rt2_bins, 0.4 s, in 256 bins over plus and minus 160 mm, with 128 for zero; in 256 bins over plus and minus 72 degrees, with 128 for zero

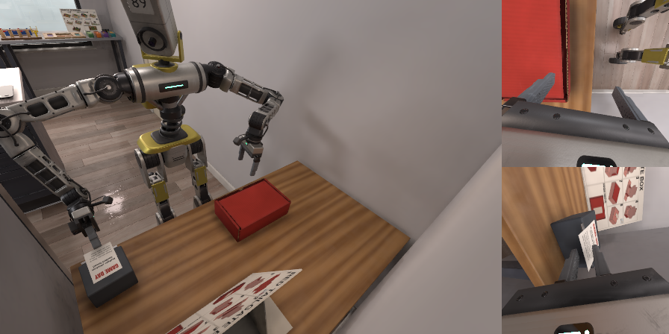R 394 -423 879, 95 6 -30, 30 2 95, 26. L 385 172 955, -3 -15 -99, -98 20 0, 108. Base. Camera 995 -348 1567, -59 53 -61, 62 78 8

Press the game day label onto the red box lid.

0 134 128 128 128 128 128 195 128 128 128 128 128 128 5 128 128 128
